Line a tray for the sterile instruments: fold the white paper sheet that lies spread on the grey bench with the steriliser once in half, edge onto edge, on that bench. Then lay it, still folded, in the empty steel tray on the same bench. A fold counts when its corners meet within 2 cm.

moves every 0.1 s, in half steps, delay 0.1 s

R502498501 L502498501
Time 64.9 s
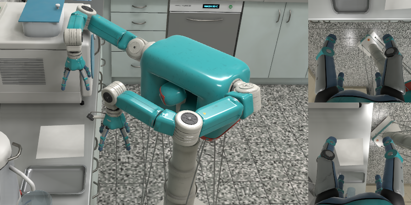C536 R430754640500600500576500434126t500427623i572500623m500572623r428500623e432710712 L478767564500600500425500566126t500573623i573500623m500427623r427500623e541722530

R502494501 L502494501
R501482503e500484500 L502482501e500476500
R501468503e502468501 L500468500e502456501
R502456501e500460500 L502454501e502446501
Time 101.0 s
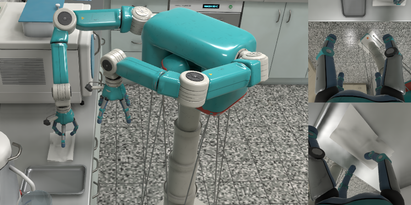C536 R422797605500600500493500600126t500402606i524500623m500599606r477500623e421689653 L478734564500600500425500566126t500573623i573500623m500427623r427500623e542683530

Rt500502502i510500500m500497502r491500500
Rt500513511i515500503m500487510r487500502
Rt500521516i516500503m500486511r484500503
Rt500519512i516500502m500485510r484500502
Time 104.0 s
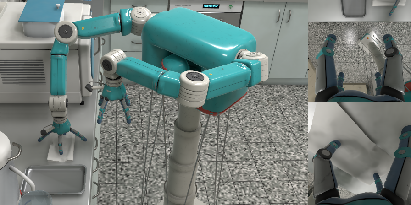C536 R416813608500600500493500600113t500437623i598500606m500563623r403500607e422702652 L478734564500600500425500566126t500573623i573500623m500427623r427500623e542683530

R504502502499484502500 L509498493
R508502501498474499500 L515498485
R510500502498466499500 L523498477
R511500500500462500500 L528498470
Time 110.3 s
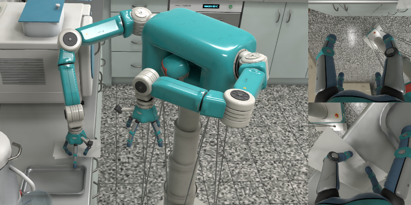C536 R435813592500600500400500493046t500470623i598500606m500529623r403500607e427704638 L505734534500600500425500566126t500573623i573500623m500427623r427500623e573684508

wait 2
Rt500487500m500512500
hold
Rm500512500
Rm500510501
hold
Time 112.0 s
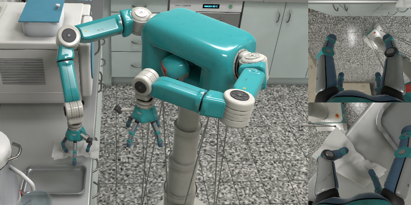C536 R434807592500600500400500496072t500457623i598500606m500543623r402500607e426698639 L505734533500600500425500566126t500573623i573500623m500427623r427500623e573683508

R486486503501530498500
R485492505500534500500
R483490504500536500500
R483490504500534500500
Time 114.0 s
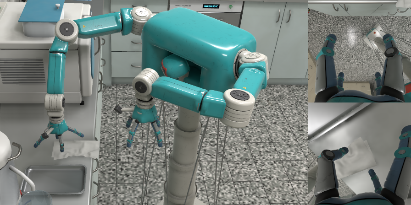C536 R415802595500600500467500595073t500457623i598500606m500543623r402500607e423697645 L505734534500600500425500566126t500573623i573500623m500427623r427500623e573683508

R483498504500534500500
R485498505500528500500
R490500504500520500500
R495498502500512500500
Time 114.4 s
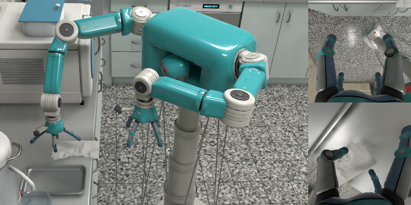C536 R411803595500600500489500599073t500457623i598500606m500543623r402500607e423698645 L505734533500600500425500566126t500573623i573500623m500427623r427500623e573683508

hold
hold
Rt500509500m500490500
R501498503t500513500m500488500
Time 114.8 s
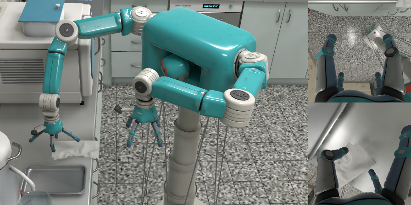C536 R411803595500600500493500600069t500459623i598500606m500542623r402500607e423698645 L505734533500600500425500566126t500573623i573500623m500427623r427500623e573683508

Rm500488500
hold
hold
hold
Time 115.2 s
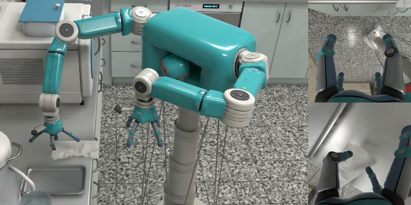C536 R411803596500600500493500600046t500470623i598500606m500530623r402500607e423698645 L505734533500600500425500566126t500573623i573500623m500427623r427500623e573683508

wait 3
R495512507499508502500
R491526511499518502500
R490532513500518500500
R492528510500514500500
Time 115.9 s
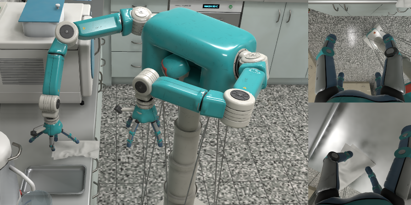C536 R409807597500600500501500600046t500470623i598500606m500530623r402500607e424701645 L505734533500600500425500566126t500573623i573500623m500427623r427500623e573683508

R496520505500508500500
R499514502
R501512503
R501512503
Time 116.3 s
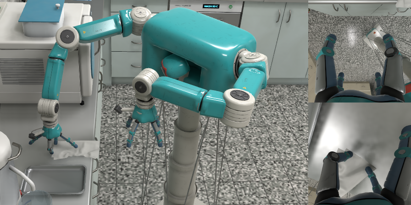C536 R408812598500600500506500600046t500470623i598500606m500530623r402500607e424705645 L505734533500600500425500566126t500573623i573500623m500427623r427500623e573683508

hold
R502502501
hold
hold
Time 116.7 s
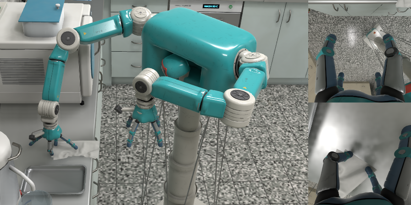C536 R408813598500600500506500600046t500470623i598500606m500529623r402500607e424706645 L505734534500600500425500566126t500573623i573500623m500427623r427500623e573683508

Rm500511500
Rm500514501
Rm500514501
Rm500515501
Rm500513500
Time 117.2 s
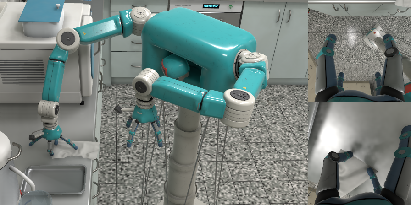C536 R408813598500600500506500600054t500470623i598500606m500538623r402500607e425706644 L505734533500600500425500566126t500573623i573500623m500427623r427500623e573683508

hold
Rm500506500
hold
hold
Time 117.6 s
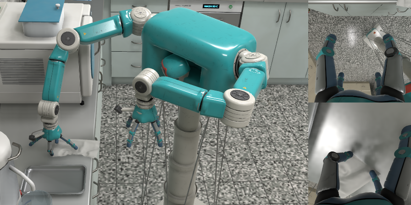C536 R408813598500600500506500600064t500470623i598500606m500547622r402500607e425706644 L505734533500600500425500566126t500573623i573500623m500427623r427500623e573683508

R501490507500502500500t500499501m500502501
R502480510503504499500
R500482515504510500500
R500492522509514499500
R499496517507510499500t500501499
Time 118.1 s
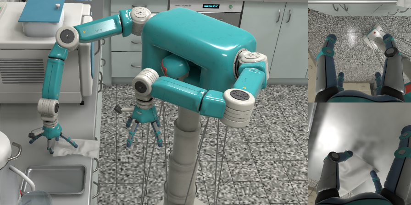C536 R408811600500600503511497599067t500469624i598500606m500550623r402500607e424704645 L505734533500600500425500566126t500573623i573500623m500427623r427500623e573683508

hold
R502498501500502500500
hold
hold
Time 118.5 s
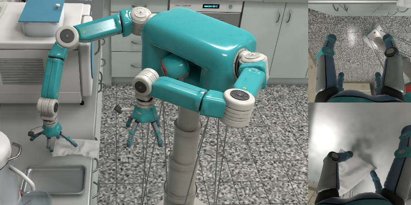C536 R408811601501600505515495599066t500470623i598500606m500550623r402500607e424704645 L505734533500600500425500566126t500573623i573500623m500427623r427500623e573683508

R501496503m500490500
Rm500486500
Rm500487500
Rm500488500
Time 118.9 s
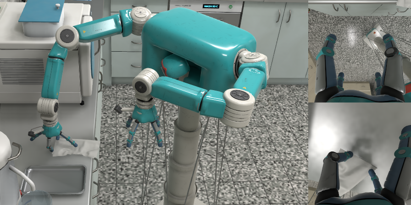C536 R408810602501600505515495599055t500470623i598500606m500538623r402500607e424703645 L505734533500600500425500566126t500573623i573500623m500427623r427500623e573683508

Rm500491500
hold
hold
Rm500499500
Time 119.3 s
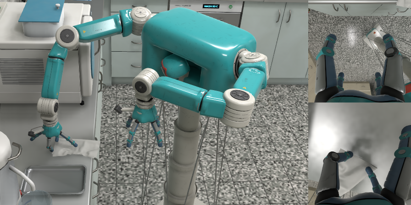C536 R408810602501600505515495599046t500470623i598500606m500530623r402500607e424703645 L505734533500600500425500566126t500573623i573500623m500427623r427500623e573683508

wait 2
Rm500512500
hold
Rm500512500
Rm500511499
hold
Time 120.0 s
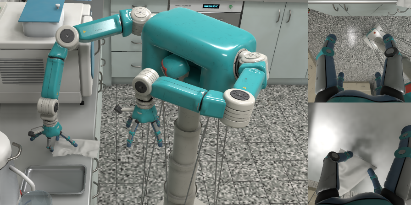C536 R408810602501600505515495599058t500470623i598500606m500541623r402500607e424703645 L505734533500600500425500566126t500573623i573500623m500427623r427500623e573683508

Rm500505500
hold
hold
hold
R501504498497500501500
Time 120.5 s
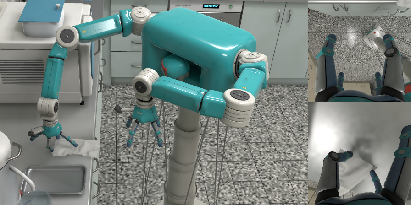C536 R408810602501600505515495599064t500471623i598500606m500548623r402500607e424703645 L505734533500600500425500566126t500573623i573500623m500427623r427500623e573683508

R499508493
R500510496
R501510498
R502506501
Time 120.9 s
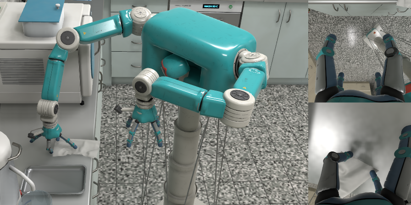C536 R408813600500600504515496599063t500472622i598500606m500548623r402500607e424706645 L505734533500600500425500566126t500573623i573500623m500427623r427500623e573683508

Rt500498501
R502502505500500500500t500496502
Rt500495503
Rt500494503
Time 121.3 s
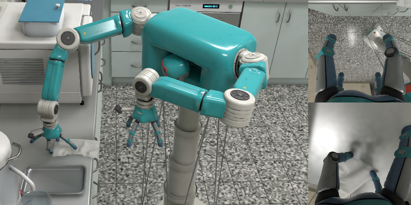C536 R408813600500600503515497599063t500472623i598500606m500548623r402500607e424706645 L505734534500600500425500566126t500573623i573500623m500427623r427500623e573683508

R501504503t500493503
R501506503500500500500t500492502
R503506503498500499500
R503506503498500499500t500491501
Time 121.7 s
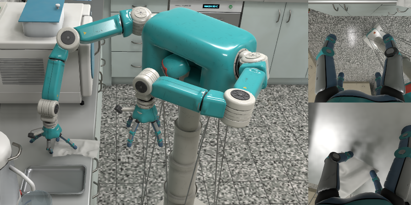C536 R408812600500600502515498599064t500470624i598500606m500548623r402500607e424705646 L505734534500600500425500566126t500573623i573500623m500427623r427500623e573683508

Rt500492500
Rt500493499
Rt500497499
Rt500502499
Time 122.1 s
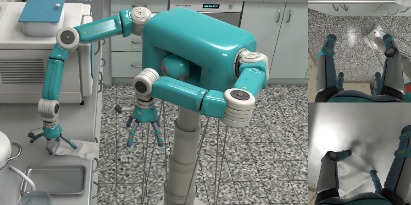C536 R408813600500600501515499599069t500466623i598500606m500548623r402500607e424705646 L505734534500600500425500566126t500573623i573500623m500427623r427500623e573683508

Rt500504500m500510500
Rt500503501
Rt500502501
Rm500508500
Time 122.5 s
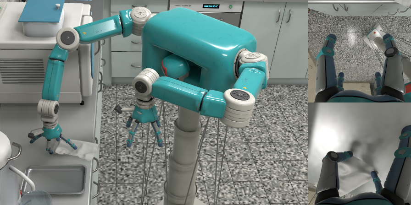C536 R408813600500600502515498599071t500470622i598500606m500555623r402500607e424706645 L505734533500600500425500566126t500573623i573500623m500427623r427500623e573683508

Rt500500501m500507500
Rt500500502m500506500
Rt500499502m500506500
Rm500506500
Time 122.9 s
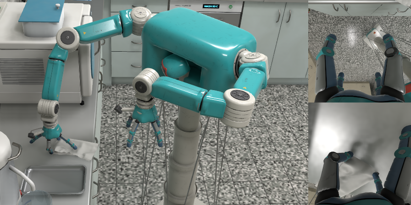C536 R408813600500600501515499599077t500471624i598500606m500562623r402500607e424705646 L505734533500600500425500566126t500573623i573500623m500427623r427500623e573683508

Rt500497501
Rt500496500
Rt500495500
hold
Rt500496500
hold
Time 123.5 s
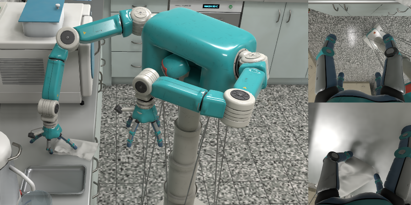C536 R408813600500600501515499599083t500469622i598500606m500566623r402500607e424705646 L505734534500600500425500566126t500573623i573500623m500427623r427500623e573683508

Rt500498500
Rt500499501
Rt500501502
Rt500502502
Rt500503502
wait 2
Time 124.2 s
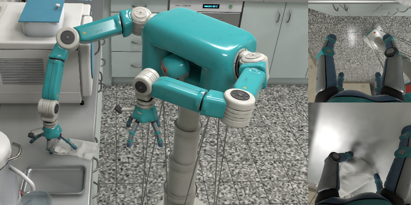C536 R408813600500600500515500599081t500472624i598500606m500566623r402500607e424705646 L505734533500600500425500566126t500573623i573500623m500427623r427500623e573683508

Rt500499499
R501498509t500497498
R499480508t500496498
R497462503
R499456502500496500500t500499500e495462502
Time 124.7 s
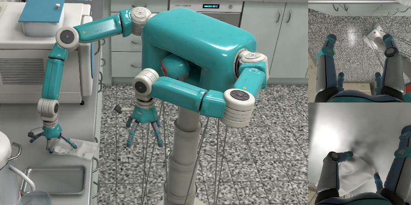C536 R407810600500600501515499599084t500469622i598500606m500566623r402500607e423702647 L505734533500600500425500566126t500573623i573500623m500427623r427500623e573683508

R504462502500488500500t500501501e496468505
R510474502500478500500e497478507
R516486502500470500500
R518492503500466500500
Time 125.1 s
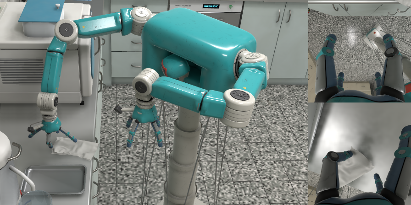C536 R409804601500600501503499600083t500470623i598500606m500566623r402500607e422697648 L505734533500600500425500566126t500573623i573500623m500427623r427500623e573683508

R518492503500466500500
R519490501500466500500
R519490501500464500500
R518492503498464499500
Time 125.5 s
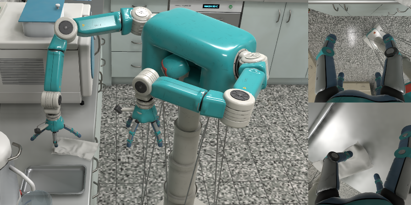C536 R412803601500600502477498597083t500470623i598500606m500566623r402500607e422695648 L505734533500600500425500566126t500573623i573500623m500427623r427500623e573683508

R518492503498466499500
R518490503500466500500
R519490501500466500500
R518494503500466500500
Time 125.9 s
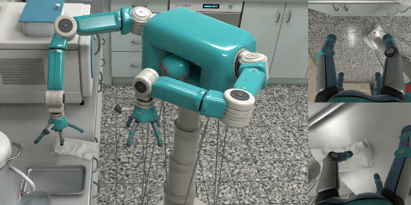C536 R416801601500600501452499588083t500470623i598500606m500566623r402500607e422694649 L505734533500600500425500566126t500573623i573500623m500427623r427500623e573683508

R518496503500466500500
R520496504498466499500
R518498503498466499500
R520500504500464500500
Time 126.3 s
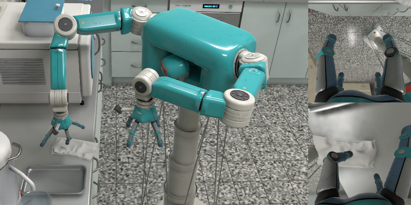C536 R420801601500600501431500573083t500470623i598500606m500566623r402500607e422693650 L505734533500600500425500566126t500573623i573500623m500427623r427500623e573683508

R521500502500464500500e503494488
R521498502500466500500e502494494
R519498501498466499500e500496496
R520500504500466500500e499498497
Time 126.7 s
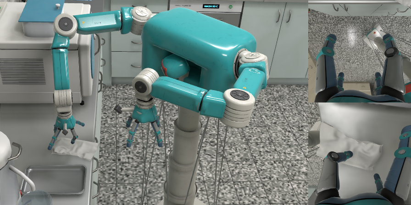C536 R424801601500600501415500552083t500470623i598500606m500566623r402500607e422692648 L505734533500600500425500566126t500573623i573500623m500427623r427500623e573683508

R521498502499466502500
R521500502500466500500
R518500503498468499500
R516500504498474499500
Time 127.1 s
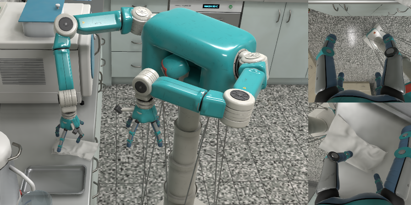C536 R428802602500600500404500529083t500470623i598500606m500566623r402500607e422692648 L505734533500600500425500566126t500573623i573500623m500427623r427500623e573683508

R512498503500482500500
R506498500500490500500
hold
hold
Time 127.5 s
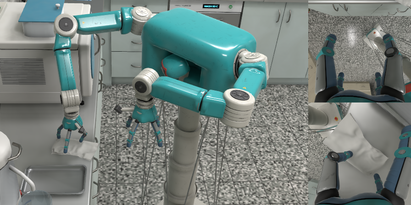C536 R430802602500600500401500517083t500470623i598500606m500566623r402500607e422692648 L505734533500600500425500566126t500573623i573500623m500427623r427500623e573683508

hold
Rm500492501
Rm500483503
Rm500483502
Rm500483501
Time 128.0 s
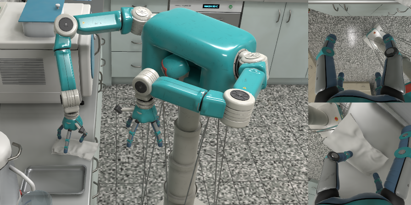C536 R430802602500600500401500517073t500470623i598500606m500556625r402500607e422692648 L505734533500600500425500566126t500573623i573500623m500427623r427500623e573683508

Rm500483500
Rm500484499
Rm500487498
Rm500491498
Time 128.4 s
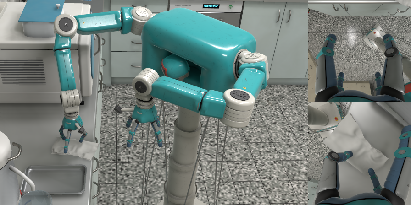C536 R430802602500600500401500517054t500470623i598500606m500537625r402500607e422692648 L505734533500600500425500566126t500573623i573500623m500427623r427500623e573683508

hold
hold
Rt500484500m500512500
Rm500512500
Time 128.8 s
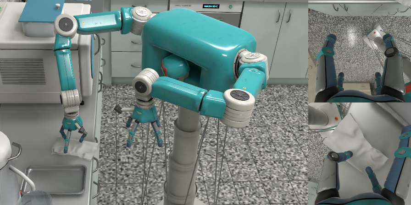C536 R430802602500600500401500517048t500469623i598500606m500531624r402500607e422692648 L505734533500600500425500566126t500573623i573500623m500427623r427500623e573683508

Rm500512500
Rm500508499
hold
hold
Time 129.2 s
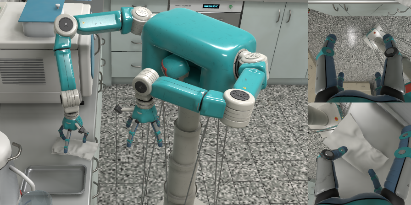C536 R430802602500600500401500517077t500454623i598500606m500544623r402500607e422692648 L505734533500600500425500566126t500573623i573500623m500427623r427500623e573683508

hold
Rm500501500
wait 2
R498506484497502501500
R495516465493504501500
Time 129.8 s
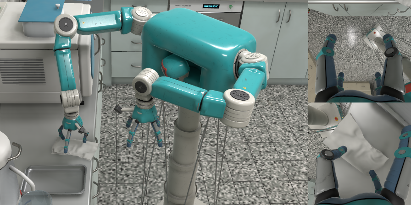C536 R430803600500600499402500518079t500454623i598500606m500546623r402500607e423693647 L505734534500600500425500566126t500573623i573500623m500427623r427500623e573683508

R495524461493504501500
R494528467495504502500
R497530481496502500500
R500528494
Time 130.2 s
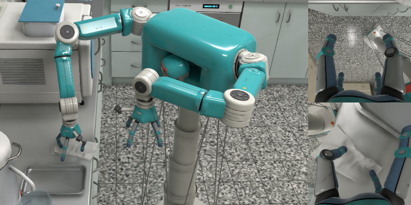C536 R428809593499600495402500520079t500454623i598500606m500546623r402500607e424700643 L505734533500600500425500566126t500573623i573500623m500427623r427500623e573683508

R502522501
R501516503
hold
hold
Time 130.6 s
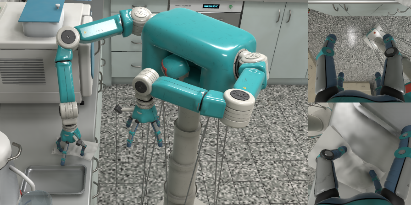C536 R428813593499600495402500520079t500454623i598500606m500546622r402500607e425703642 L505734534500600500425500566126t500573623i573500623m500427623r427500623e573683508

R502502501
hold
hold
Rt500487500m500511500
Rt500488500m500510500
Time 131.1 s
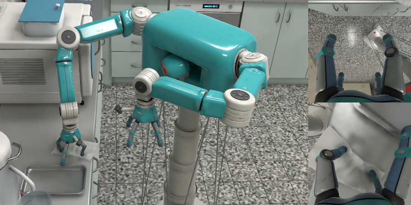C536 R428813593499600495402500520082t500451623i598500606m500547622r402500607e425703642 L505734534500600500425500566126t500573623i573500623m500427623r427500623e573683508

Rt500489500
Rt500492500m500507500
Rt500493500m500505501
Rt500493500m500505501
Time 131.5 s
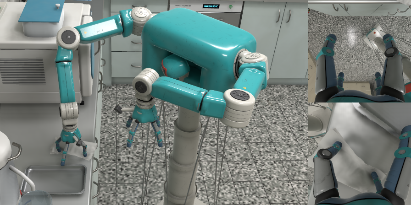C536 R428813593499600495402500520104t500438624i598500606m500555622r402500607e425703642 L505734534500600500425500566126t500573623i573500623m500427623r427500623e573683508

Rt500495500m500505501
Rm500505500
Rm500505500
Rt500501499m500505500
hold
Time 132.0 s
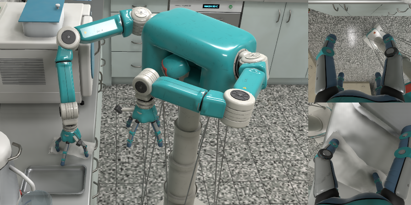C536 R428813593499600495402500520115t500433624i598500606m500561623r402500607e425703642 L505734533500600500425500566126t500573623i573500623m500427623r427500623e573683508

Rm500504500
hold
hold
hold
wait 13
